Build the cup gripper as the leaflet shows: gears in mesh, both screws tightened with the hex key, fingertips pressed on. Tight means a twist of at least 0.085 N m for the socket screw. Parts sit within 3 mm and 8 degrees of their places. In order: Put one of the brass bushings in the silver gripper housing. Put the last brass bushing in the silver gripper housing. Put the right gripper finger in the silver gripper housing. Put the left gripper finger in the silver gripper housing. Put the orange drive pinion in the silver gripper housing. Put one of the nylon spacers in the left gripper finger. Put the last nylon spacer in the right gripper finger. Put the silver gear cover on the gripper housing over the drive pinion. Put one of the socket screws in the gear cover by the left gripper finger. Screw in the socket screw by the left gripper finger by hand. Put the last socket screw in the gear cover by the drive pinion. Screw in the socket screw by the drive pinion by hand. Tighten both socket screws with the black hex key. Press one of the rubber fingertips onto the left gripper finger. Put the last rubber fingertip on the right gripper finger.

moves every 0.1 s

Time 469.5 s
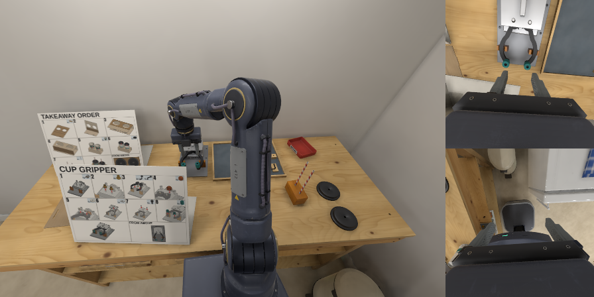C545 R602608229500600500510500401110e549533173 L465633378500600500600500507051e514542327 E584545

L500471515500501500540
L500474521500500500540
L499476525500500500530
L499475527
L499477523
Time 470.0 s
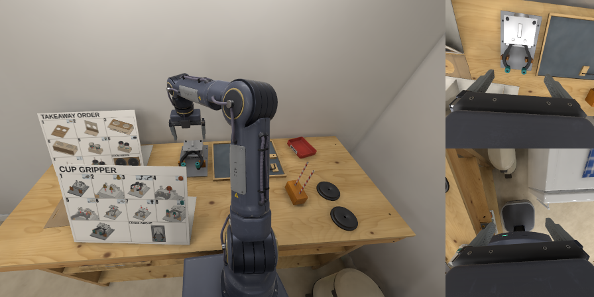C545 R602608229500600500510500401110e549533173 L465619389500600500600500507110e514544330 E584545

L499481519500500500500
L499486513
L500492508
L500495503
hold
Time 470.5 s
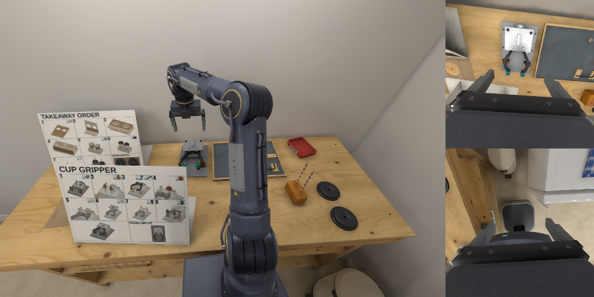C545 R602608229500600500510500401110e549533173 L465613396500600500600500507110e513547334 E584545

hold
hold
hold
hold
hold
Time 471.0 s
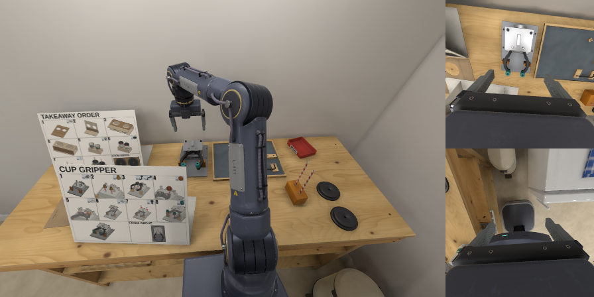C545 R602608229500600500510500401110e549533173 L465613396500600500600500507110e513547334 E584545

hold
hold
hold
hold
hold
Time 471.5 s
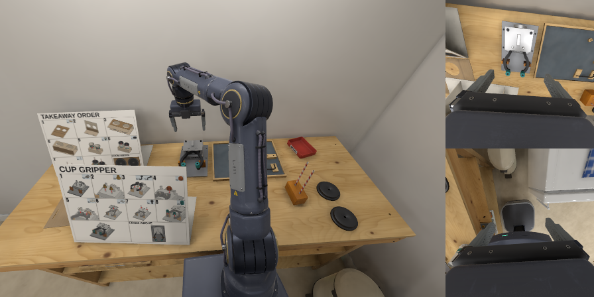C545 R602608229500600500510500401110e549533173 L465613396500600500600500507110e513547334 E584545

done
